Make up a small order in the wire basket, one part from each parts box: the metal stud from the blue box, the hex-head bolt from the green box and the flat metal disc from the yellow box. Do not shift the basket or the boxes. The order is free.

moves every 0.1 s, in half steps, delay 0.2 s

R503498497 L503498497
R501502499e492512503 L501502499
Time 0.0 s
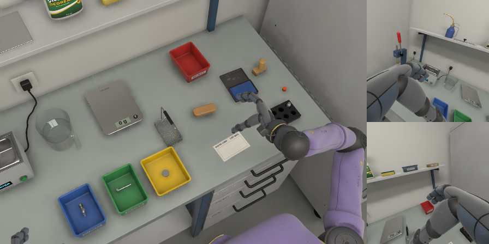C561 R547739394426563525524488597082t517489604i526592607m507592607e632759382 L425743304528563572595492470083t517511604i526408607m507408607e428772216

R501514501e481536510 L503514500e498516506
R501530501e472558513 L501528501e496534510
R501542501e470570513 L501542501e495550514
R500550500e472574513 L501550499e496564520
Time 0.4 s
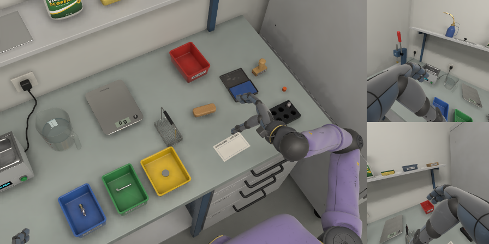C561 R547742394426563525524489597082t517489604i526592607m507592607e631762383 L425746304528563572595491470083t517511604i526408607m507408607e428774217

R501550499e472572513 L501550499e494562519
R501542499e475564513 L501542499e494552516
R503538497500500500500e475556513 L504538498e494546513
R504540498e479554511 L504538498e494546513
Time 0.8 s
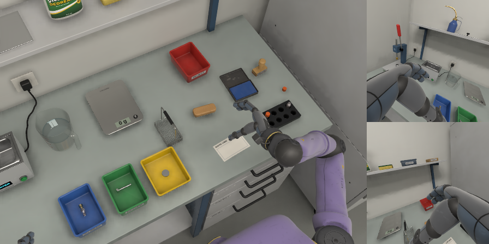C561 R547753395426563525523489597082t517489604i526592607m507592607e625778386 L424757305528563572595491470083t517511604i526408607m507408607e427788221

R501540499e488546511 L503538497e494546513
R501538499e498536511 L503538497e494546513
R504538496e504530511 L503540497e494548513
R505534497e504528511 L503536497e494544513
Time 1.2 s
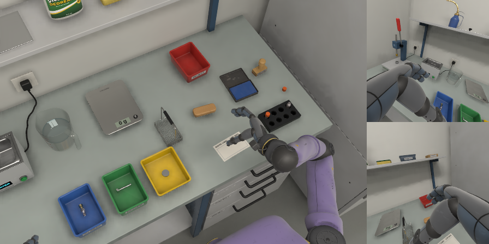C561 R547763395426563525523489597082t517489604i526592607m507592607e621789388 L424766305528563572595492470083t517511604i526408607m507408607e426799224

R504524496e499522513 L504524496e492530509
R504508496 L505508494
R504498496
hold
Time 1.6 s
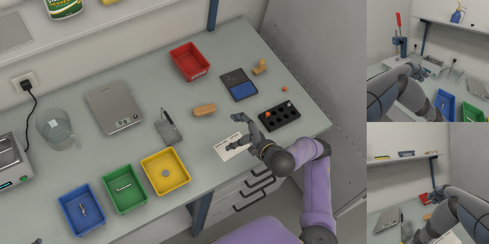C561 R547770394427563525524489597082t517489604i526592607m507592607e621795391 L424773305529563572595491470083t517511604i526408607m507408607e424808227

hold
hold
hold
Le498504506
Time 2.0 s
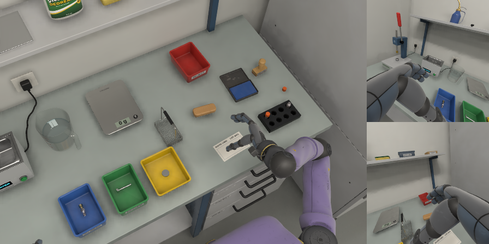C561 R547769394426563525524489597082t517489604i526592607m507592607e621795391 L425773304528563572595492470083t517511604i526408607m507408607e424808227

Le494510519
Le493512529
Le493514532
Le495514536
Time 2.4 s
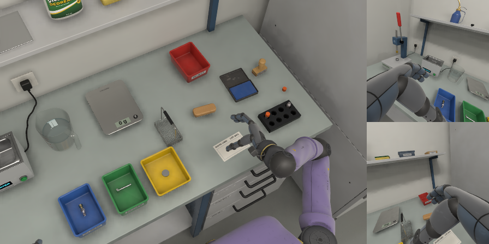C561 R547769394426563525524489597082t517489604i526592607m507592607e621795391 L425773304528563572595492470083t517511604i526408607m507408607e423810229

L504498501t500497501i500503500m500503500e495514536
L515506513496502507500t500489501i500512500m500512500e498500511
L529518531492502515500t500489501i500512500m500512500e498488493
L535522536491504519500t500487500i500512500m500512500e498478487
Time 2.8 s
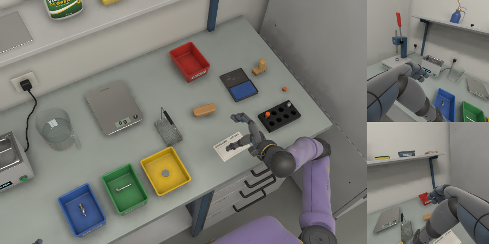C561 R547769394426563525523489597082t517489604i526592607m507592607e621795391 L425773305528563572595492470083t517510605i526410607m507410607e422813236

L535520536491504519500t500489500i500512500m500512500e496472489
L535520536491504519500t500487500i500512500m500512500
L535520536491506519500t500493500i500511500m500511500
L536522537490506520500t500495500i500505500m500505500e492466515
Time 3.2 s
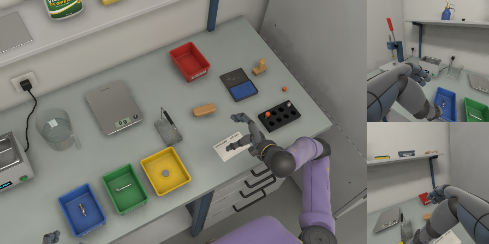C561 R547769394426563525524489597082t517489604i526592607m507592607e621795391 L432779313520572566595503468053t517494606i526426607m507426607e422808234

L539526543489508522500t500497500i500504500m500504500
L543528548487510523500t500497500
L547530552485510526500t500499500
L559536566482514532500t500493499i500506498m500503499
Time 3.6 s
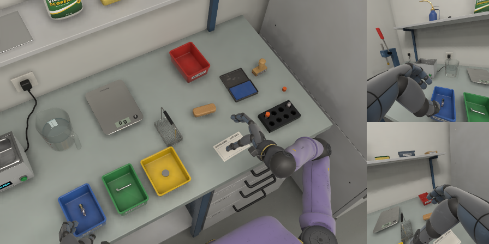C561 R547769394426563525524489597082t517489604i526592607m507592607e621795391 L439785322511580559591515462038t517487606i526434607m507434607e420802238

L571546579478520534500t500499500i500500499m500500499
L576550586475524534500i500499500m500499500
L576550586475526531500e528500613
L575552585476530524500t500501500e526478585
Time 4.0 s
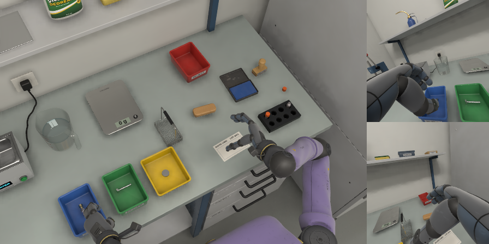C561 R547769394427563525524489597082t517489604i526592607m507592607e621795391 L452794337498589546580529448032t517484605i526436606m507436606e420804265

L573552586477532520500e524456567
L570552584477532514500e528462565
L570554584474534509500e538488571
L570556586473534503500e544510571
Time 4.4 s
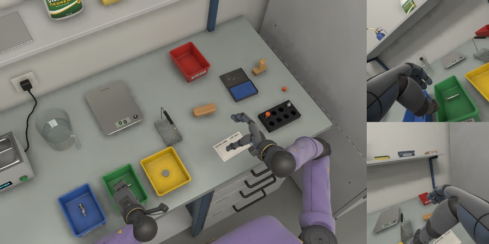C561 R547769394426563525524489597082t517489604i526592607m507592607e621795391 L468806357489595530560531426035t517485606i526434606m507434606e426799285

L570556586477534499500e550516568
L567558584477534493500
L564560581477534490500
L560562574480530490500e558536552
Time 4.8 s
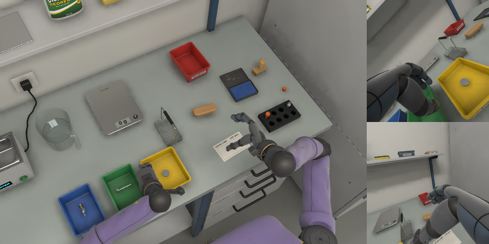C561 R548769394426563525524489597082t517489604i526592607m507592607e621795391 L483819375492599514538516409035t517485605i526434607m507434607e436799301

L550564561482524490500
L529556534490516491500
L508544509497506495500
L499526499
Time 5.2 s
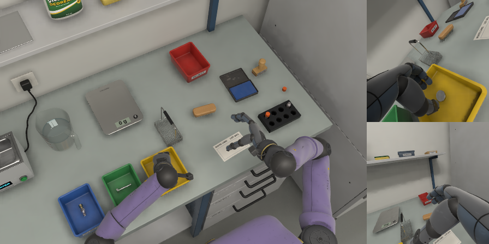C561 R548769394426563525524489597082t517489604i526592607m507592607e621795391 L496833390498600499519500402035t517485605i526434607m507434607e448805313

hold
hold
L500498497
R500498497
hold
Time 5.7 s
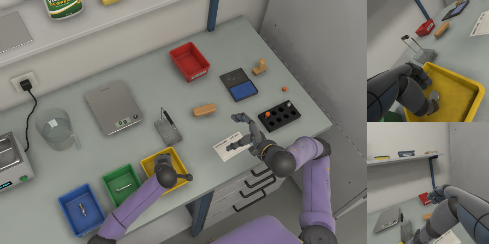C561 R548769394426563525524489597082t517489604i526592607m507592607e621795391 L496838391500600499518499402035t517485605i526434607m507434607e450808313

hold
hold
L498496496
L500494494
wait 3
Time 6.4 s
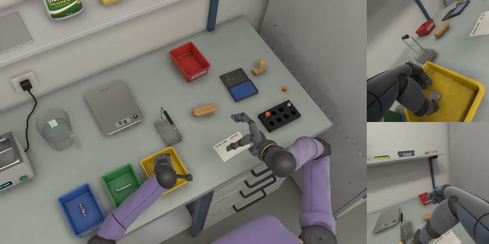C561 R548769394426563525524489597082t517489604i526592607m507592607e621795391 L496838390500600499518499402035t517485605i526434607m507434607e449808313

L500498497
L500502497
L497506497
L497506497
L497504497
L500504497
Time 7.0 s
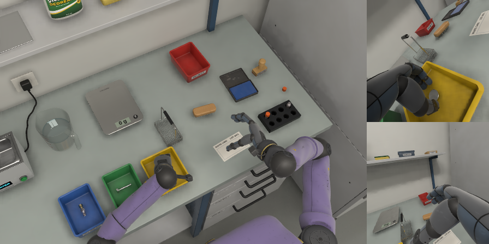C561 R548769394426563525524489597082t517489604i526592607m507592607e621795391 L496838390500600499518499402035t517485605i526434607m507434607e449809312

L500506497
L500506497
L500506497
L500506497
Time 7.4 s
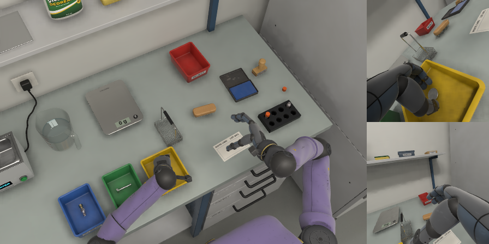C561 R548769394426563525524489597082t517489604i526592607m507592607e621795391 L495840390500600499518499402035t517485605i526434607m507434607e449810312

L500506497
L500506497
L500498497
hold
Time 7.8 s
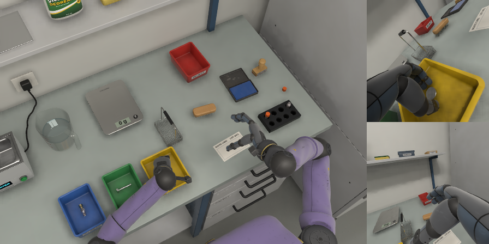C561 R548769394426563525524489597082t517489604i526592607m507592607e621795391 L495842390500600499518499402035t517485605i526435606m507435606e449811312

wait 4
L500494497t500498500i500502500m500502500
L500490497t500495500i500505500m500505500
L501490499
Lt500495500i500505500m500505500
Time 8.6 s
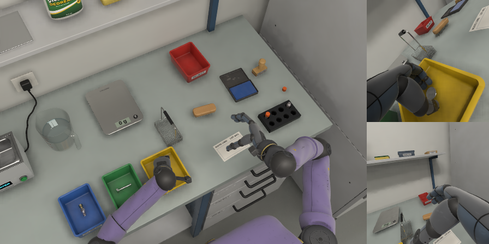C561 R548769394426563525524489597082t517489604i526592607m507592607e621795391 L495841390500600499518499402034t517485605i526435606m507435606e449811312

Lt500496500i500505500m500505500
Lt500496500i500505500m500505500
Lt500496500i500505500m500505500
Lt500496500i500505500m500505500
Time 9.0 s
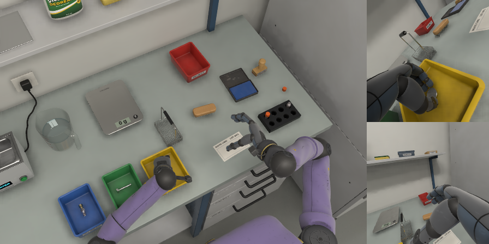C561 R548769394426563525524489597082t517489604i526592607m507592607e621795391 L495841390500600499518499402022t517479606i526442606m507442606e449810312

Lt500496500i500505500m500505500
Lt500496500i500505500m500505500
Lt500496500i500505500m500505500
Lt500495500i500505500m500505500
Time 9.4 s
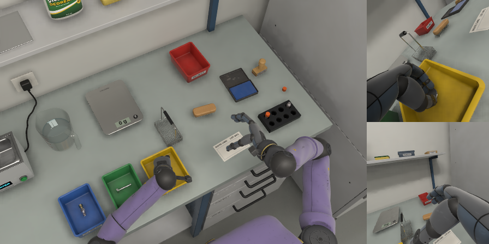C561 R548769394426563525524489597082t517489604i526592607m507592607e621795391 L495841390500600499518499402012t517475606i526448606m507448606e449810312

Lt499500500i500505500m500500499
Lt500497499m500501499
Lt501487496i500507496m500504498
Lt502477492i500514493m500508496
Lt503470488i500518490m500511495
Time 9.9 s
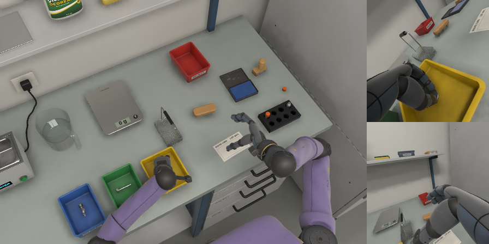C561 R548769394426563525524489597082t517489604i526592607m507592607e621795391 L495841390500600499518499402009t517475606i526451607m507451607e449810312

Lt503470487
L500496497
L500478497
L500456500504500501500
L495444517518498500500
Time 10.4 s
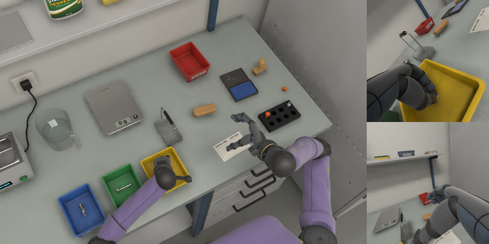C561 R548769394426563525524489597082t517489604i526592607m507592607e621795391 L495840390500600499518499402008t517474606i526451607m507450607e449810312

L488440538533494499500
L481446558542494497500
L476454572544494496500
L475460585538492493500e516502512
